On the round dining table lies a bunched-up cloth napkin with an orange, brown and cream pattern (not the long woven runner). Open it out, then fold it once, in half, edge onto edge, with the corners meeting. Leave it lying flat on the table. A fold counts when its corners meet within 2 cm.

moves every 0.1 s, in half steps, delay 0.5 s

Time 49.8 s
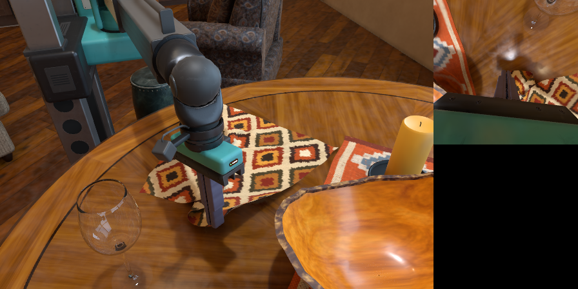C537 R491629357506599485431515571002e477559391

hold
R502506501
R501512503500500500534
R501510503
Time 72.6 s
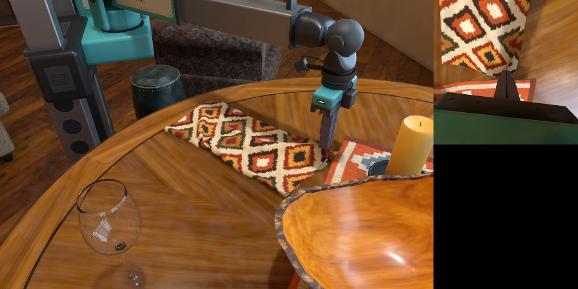C537 R559637423500600500564500577002e541568441

hold
hold
hold
R502496501
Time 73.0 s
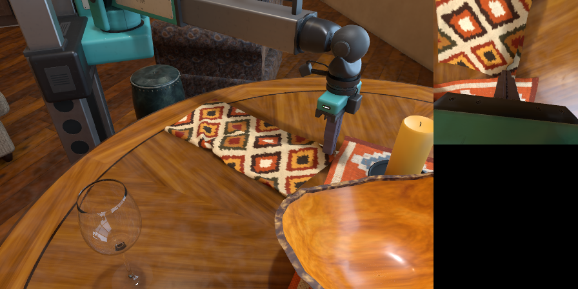C537 R561640422500600500564500576002e543570439

R500474500
R495450502
R473432510
R449430518502498501497
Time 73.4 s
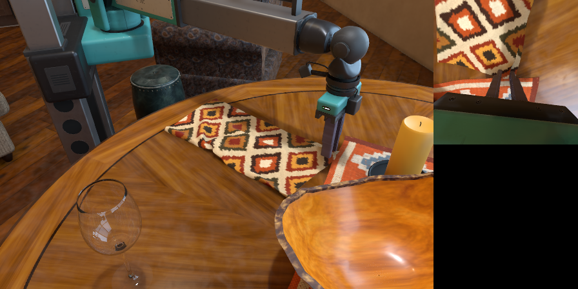C537 R561640421500600499564500576026e543570439

R426450525502496501500
R412476532500494500500
R404492534500494500500
R402496535501496503500
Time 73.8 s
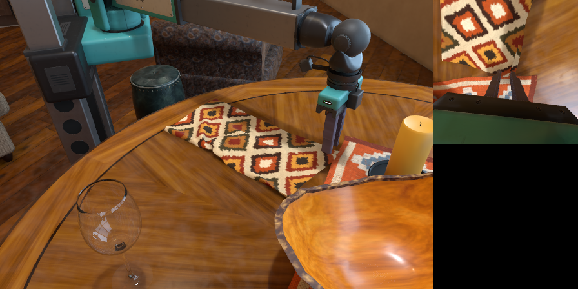C537 R561635421500600499564500576026e543565439

R402500534501496503500
R402502534501494503496
R401500533500494500500
R402500534500494500500
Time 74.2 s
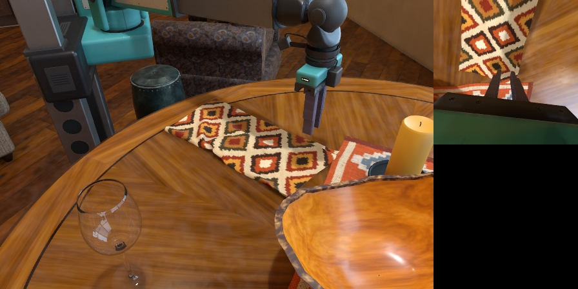C537 R546624426500600500562500578026e529556445

R402500535
R402500535501496503497
R402498534501494503500
R402500534502494501500
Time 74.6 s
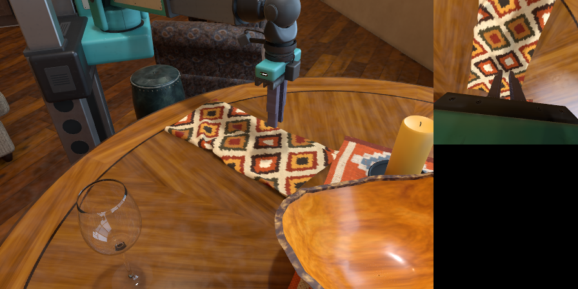C537 R525624434500600500559500580019e509556453

R402502534500494500500
R402506534499496502500
R408518532501496503500
R416528529
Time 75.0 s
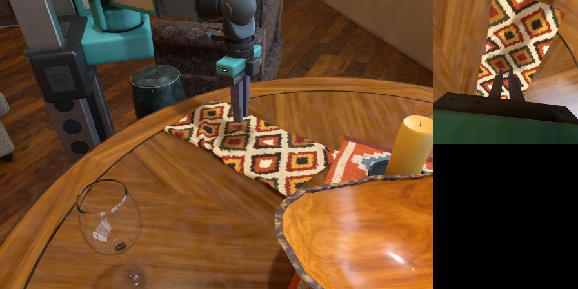C537 R504624441500600499557500582016e489557462

R434530522
R457528517
R478518509
hold
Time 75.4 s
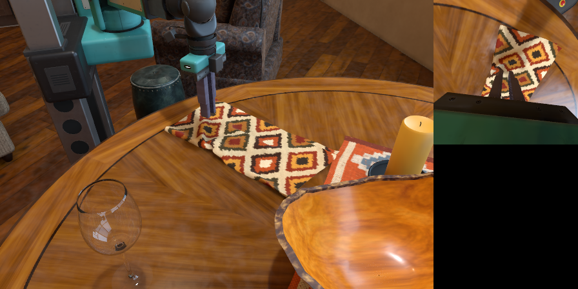C537 R483624448501600499553500585016e470557470

hold
hold
R497518516501500503500
R494536531504500506500
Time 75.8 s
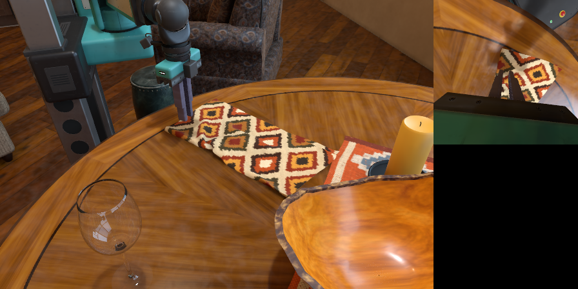C537 R469630454500600500552500585016e457562476

R494544532506500507500
R494542526504500506500
R497534516
R498524508
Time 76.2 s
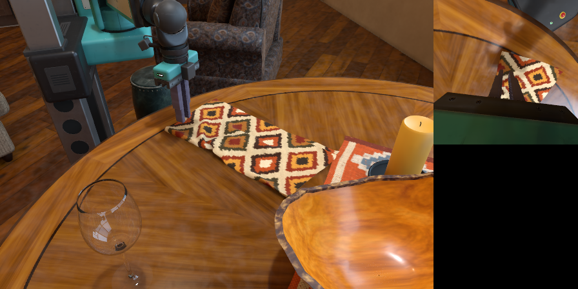C537 R468631454500600500552500585016e457563476

R499514502
hold
hold
hold
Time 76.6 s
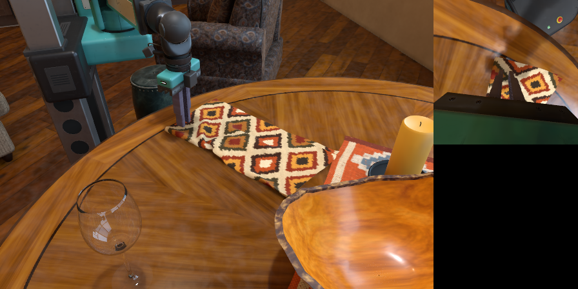C537 R467640460495600503552500585016e458570480

R497500496
R494500495
R493500492
R493500492
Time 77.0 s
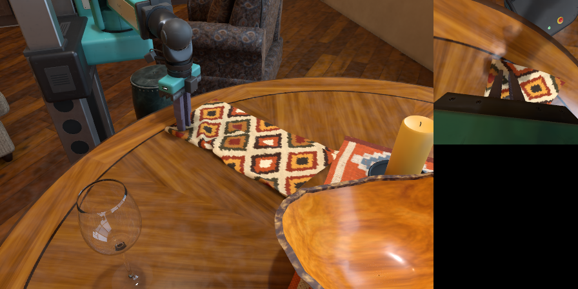C537 R466643461495600503552500585016e458573481

R493500492
R492500494
hold
hold
hold
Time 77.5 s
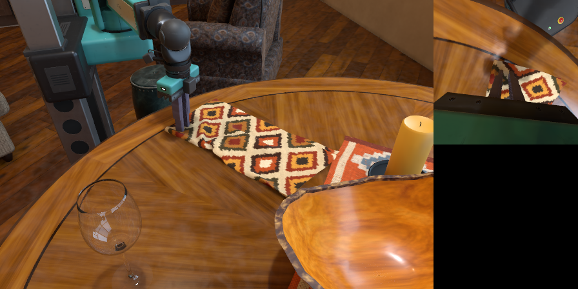C537 R465643460495600503552500585016e457573480

R500498500
R505486504501500503500
R512478512
R518486522
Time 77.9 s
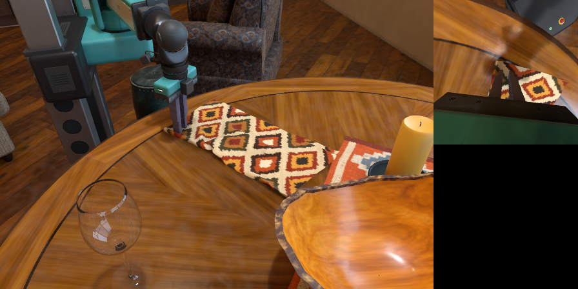C537 R464643459495600503552500585016e456573479

R521502525501500503500
R516514518
R509518509
R504514502
hold
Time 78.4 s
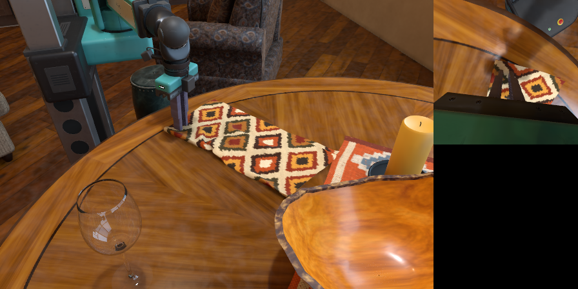C537 R465641460494600503552500585016e457571479

R497500496
R494500495
R491500491
R491500491
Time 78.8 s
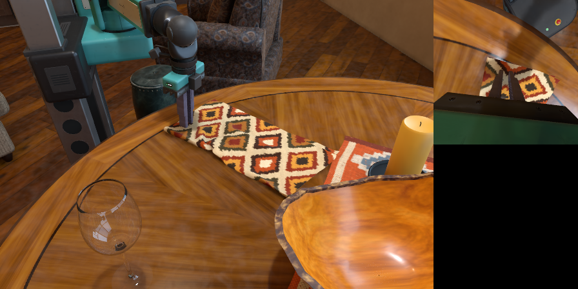C537 R468643464493600503552501585016e460573483

R491500491
R491500491
R491500491
R490500493
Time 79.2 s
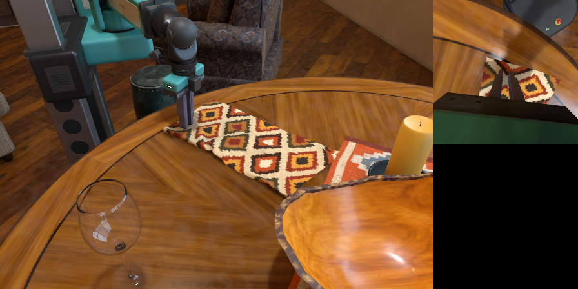C537 R468643463493600504552501585016e460573482

hold
hold
hold
hold
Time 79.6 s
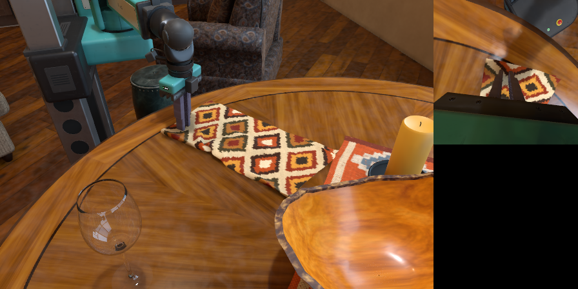C537 R466643461493600504552500585016e458573480

R501496498
R501484498e502484496
R500466500e501466498
R500452500e501454498
R500454500e501456498
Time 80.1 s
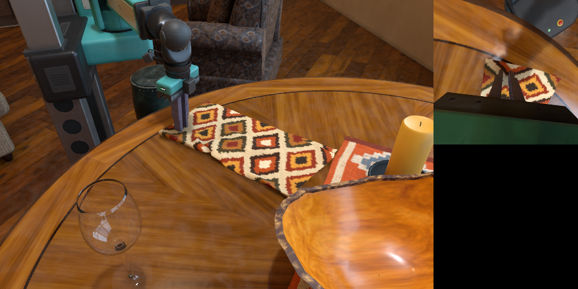C537 R464643460493600504552501585016e457573480

R500460500e501460498
R500458500e501458498
R500458500e501458498
R500458500e501458498
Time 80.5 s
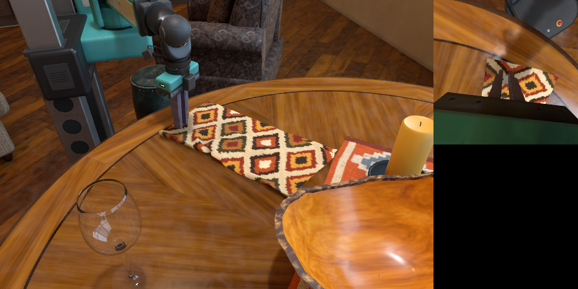C537 R465639460493600504552501585016e457569479

R502460501e501460498
R502468501e501466498
R500482500e501480498
hold
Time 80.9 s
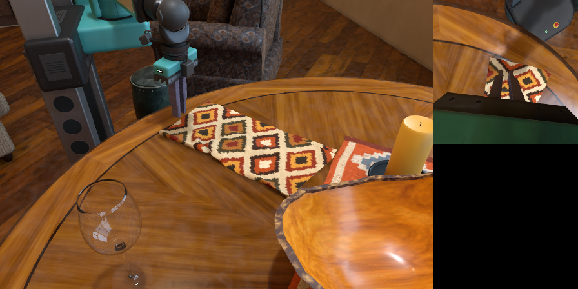C537 R464630460493600504552501585016e457560479

R500500500
hold
hold
R506506520505500504518
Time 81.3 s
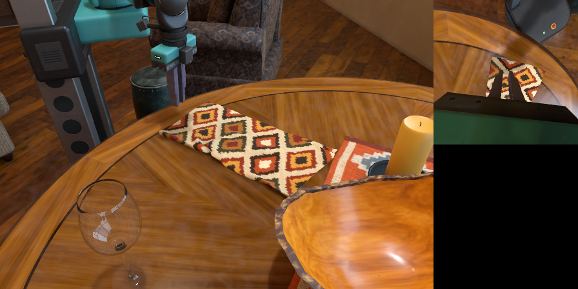C537 R465621460493600504552501585016e457551480

R512516541507498508540
R516522554507498512540
R518524564509500513540
R519526568509500513540
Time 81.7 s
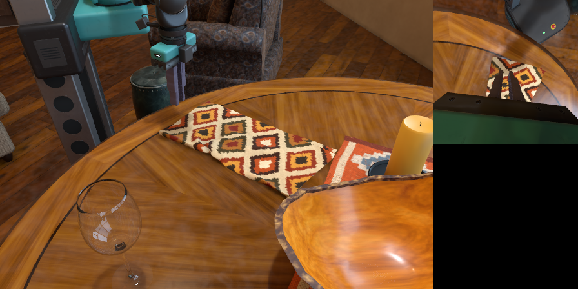C537 R465621460493600504552501585016e457551479

R518528564509500513540
R516536556507500512540
R514542544506500510540
R509544528505500504529
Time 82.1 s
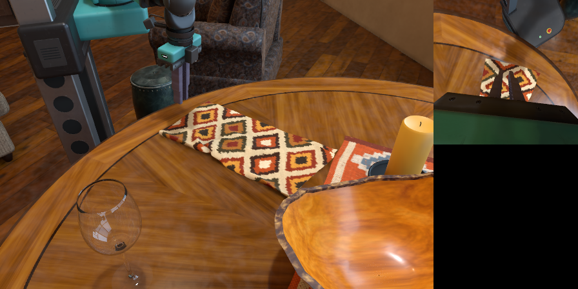C537 R467624467488599507551500586024e462553483

R504538511
R501522503
hold
hold
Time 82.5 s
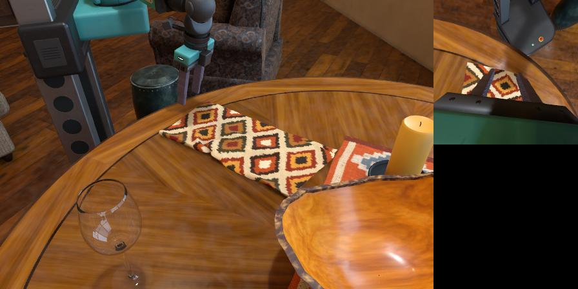C537 R470630481478597513551500586075e471560491

hold
R497508496
R494516493
R494518493497500501500
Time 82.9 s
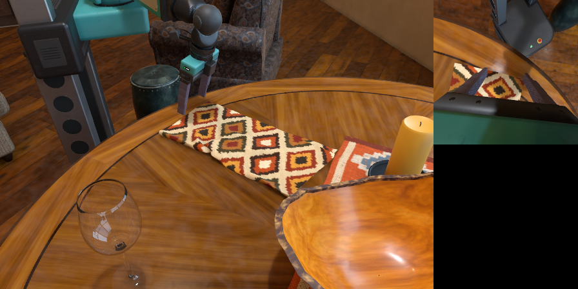C537 R471638484476596515551500586104e473567493

R496514494
R497508496
hold
hold
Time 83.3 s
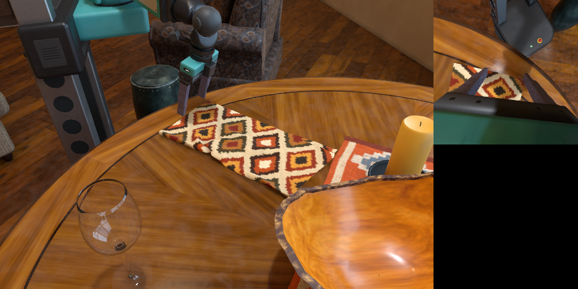C537 R471639484476596515551500586104e472567493

hold
R500502500
R500504500
R500506500
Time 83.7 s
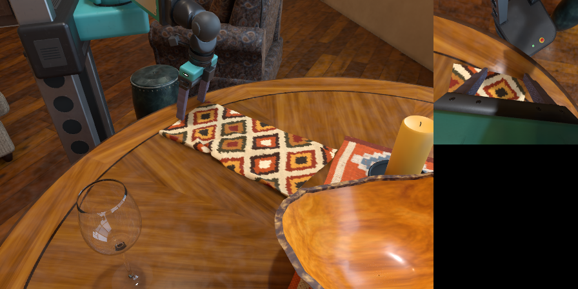C537 R470642483476596514551501586104e472570492

hold
R500502500
hold
hold
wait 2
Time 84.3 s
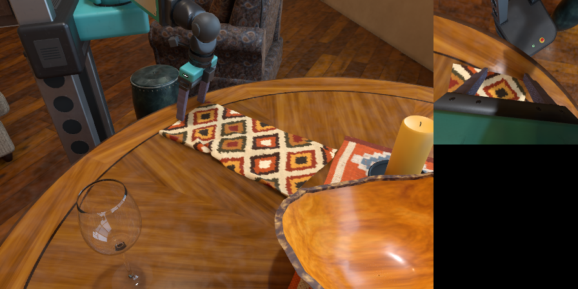C537 R470643483476596514551501586104e472570492

hold
R500504500
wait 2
R500504500497500501500
R500504500497500501504
hold
R499504497499500502509
hold
R498504495499500502513
R496504494498500499500
R496504494496500498509
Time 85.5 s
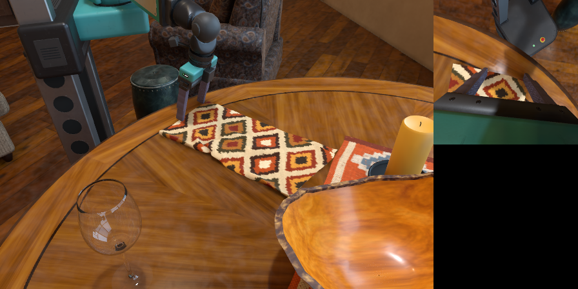C537 R470643483476596513551501586104e472570493

hold
R498504495
R496504494
hold
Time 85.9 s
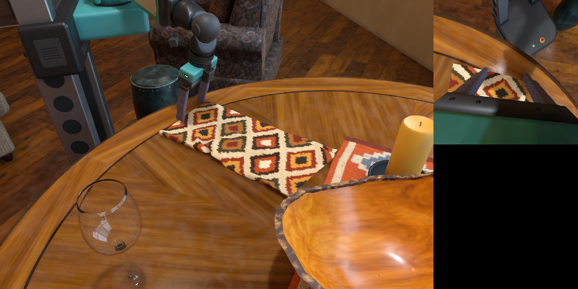C537 R470643482475596514551501586112e472571492

R497504496
hold
hold
R499486497
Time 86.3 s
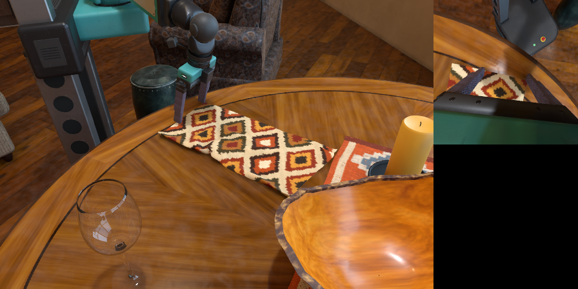C537 R470643482477596513551501586121e471570492

R502466496499500502495
R510448494498500499500
R524442487497502496500
R549452470495504491500
R574468455493504488500
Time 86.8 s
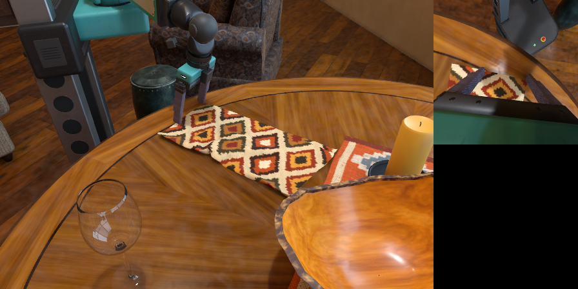C537 R469642481477596513551501586121e470570491

R592480446490504484495
R598488442489506481500
R600490443490506480495
R598492442491506482500
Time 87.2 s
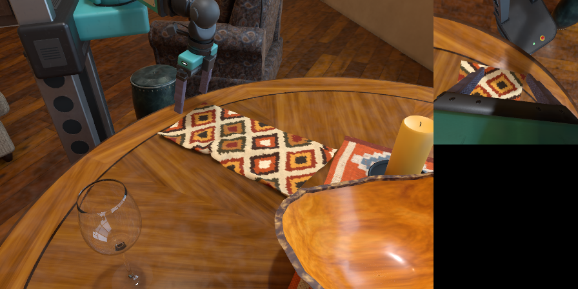C537 R473632479478597511552502585116e472562491

R598496442493506486495
R599498445494506489500
R598502447496506494495
R597504449497506496500
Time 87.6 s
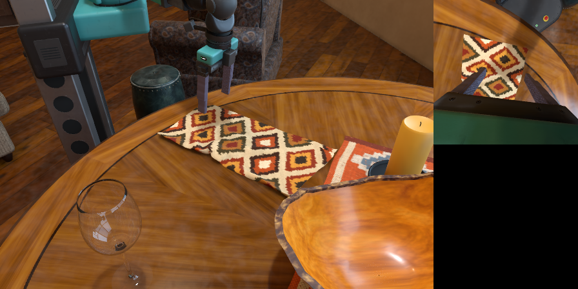C537 R492628467490599505556501583106e482557484

R595504448498506499495
R595504448500506500500
R595504448501506498495
R595506448499506497500
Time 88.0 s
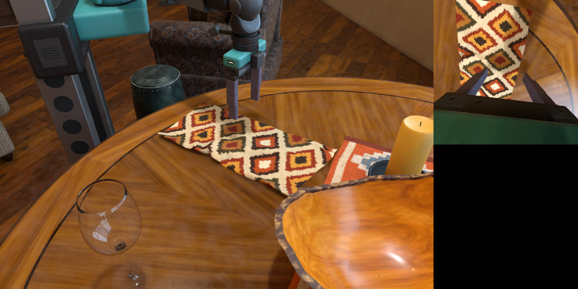C537 R513627455499600501559500581096e495556474

R595508449498506499495
R592510450498506499500
R582520452499504497495
R567530456499504497500
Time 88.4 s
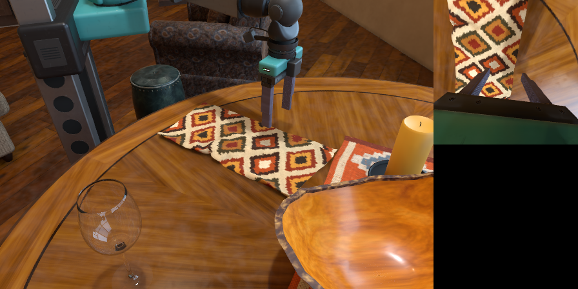C537 R533628444499600501563500578086e514556463

R549536466500502500495
R534534474
R518522486498500499495
hold
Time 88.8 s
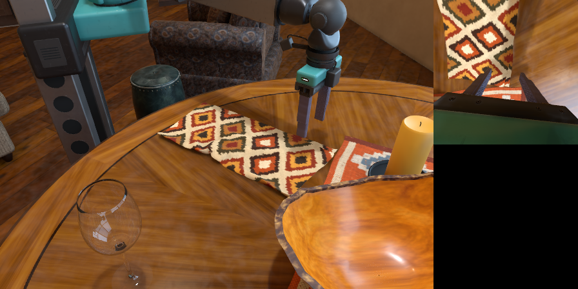C537 R553630433499600501566500575076e534558451

R500500500499500497495
hold
R500500500500500500495
hold
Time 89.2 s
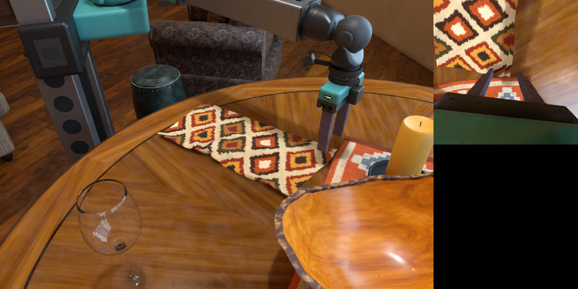C537 R563637426499600501567500574066e545564443

R500498500500500500495
hold
R500500500500500500495
hold
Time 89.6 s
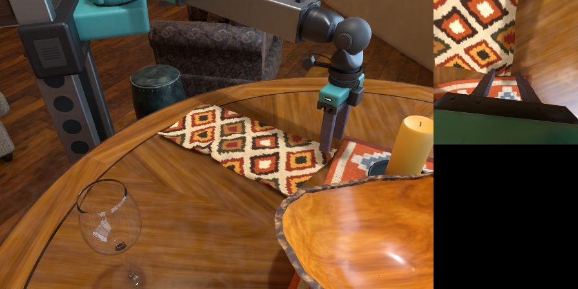C537 R563637426500600500567500574056e545565443

R500500500500500500495
hold
R500500500500500500495
hold
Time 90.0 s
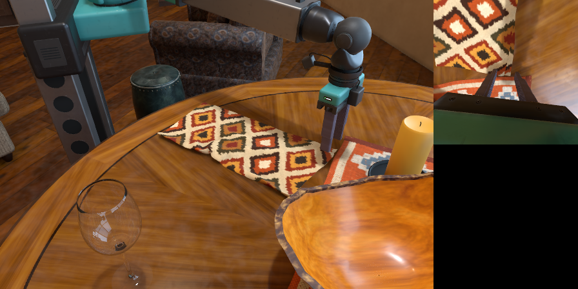C537 R563637426500600500567500574046e545565443

R500500500500500500495
hold
R500504500499500502496
R496516500496500503500
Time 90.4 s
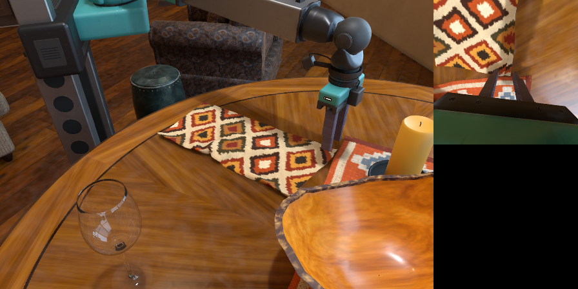C537 R563637426500600500567500574036e545565443

R496524500496500505500
R496526498
R498522499
R500518500
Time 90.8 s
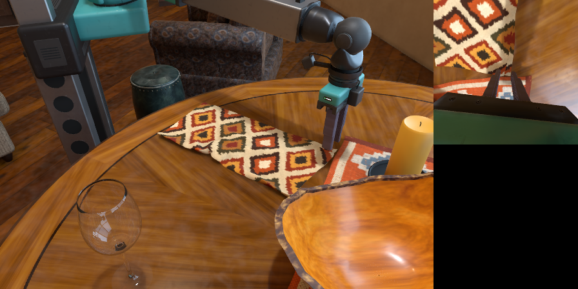C537 R563637426500600500567500574027e545565443

R500512500
hold
hold
hold
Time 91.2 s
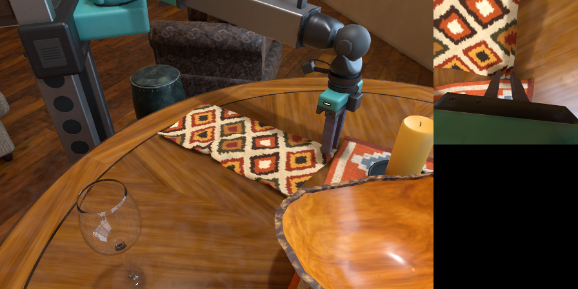C537 R562642426498600498567503574027e546569444

hold
R500506500503500499500
hold
hold
R500506500500500500500
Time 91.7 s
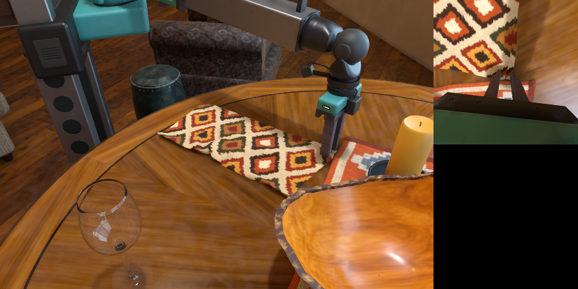C537 R562643426498600498567503574027e546571444

hold
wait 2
R500506500500500500496
R502506501
R501506503499500502495
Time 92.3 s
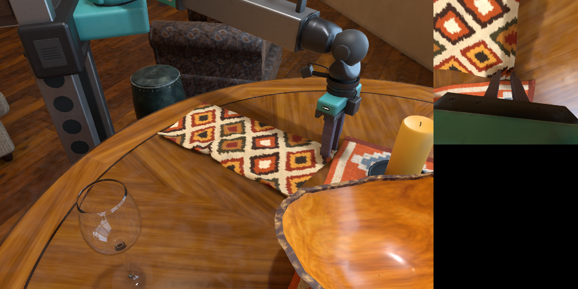C537 R562643426499600499567502574027e545571443

R503506504499500502496
R505506504
R505506504500500500495
R504506506
R505506504
hold
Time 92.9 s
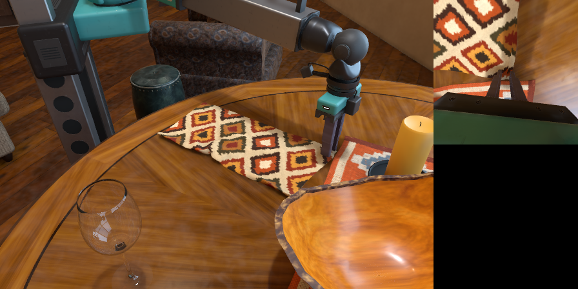C537 R562643426498600498567502574019e545571444

R503506504
hold
hold
hold
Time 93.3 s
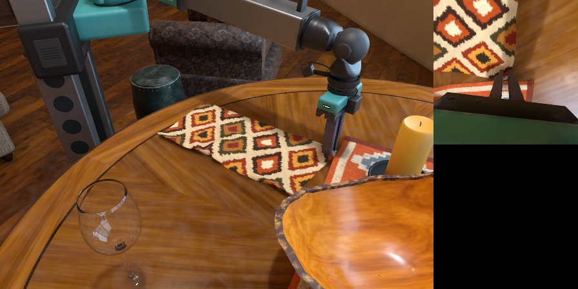C537 R563643427498600498567503574014e546571445

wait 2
R502488501
R500470500
R496452500
R487444500
R467448500
R443456500500498500500
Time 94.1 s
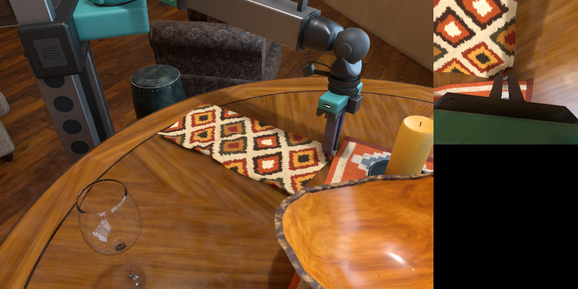C537 R563643427498600498567503574014e546571445

R418474501
R402488500502498501500
R396496500502498501500
R396498500
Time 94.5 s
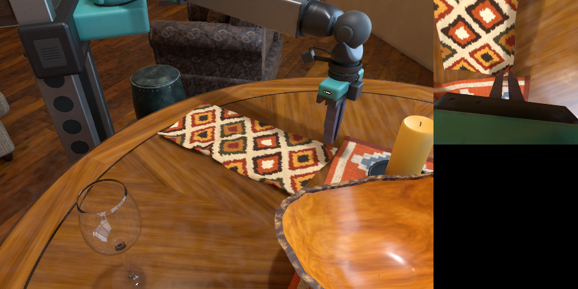C537 R561633427498600498567502574014e545563445

R395498502500498500500
R395498502503496499500
R396498500
R396498500
